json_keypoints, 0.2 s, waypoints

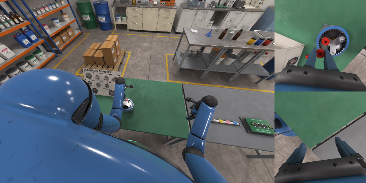R 561 -170 210, 6 6 -100, 100 -2 6, 94. L 436 409 143, 0 0 -100, -78 -63 0, 27. Base. Camera 92 39 907, 50 31 -81, 53 -85 0
{"right": {"points": [553.6, -177.0, 329.3, 504.0, -168.6, 206.3, 617.7, -171.4, 213.1]}, "left": {"points": [436.3, 408.7, 262.9, 417.9, 394.0, 142.9, 454.4, 423.7, 142.9]}, "base": [0.0, 0.0, 0.000]}

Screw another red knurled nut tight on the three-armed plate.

{"left": {"points": [422.0, 402.1, 261.6, 410.0, 384.7, 141.6, 433.4, 419.6, 141.6]}, "base": [0.1, 0.0, 0.000]}
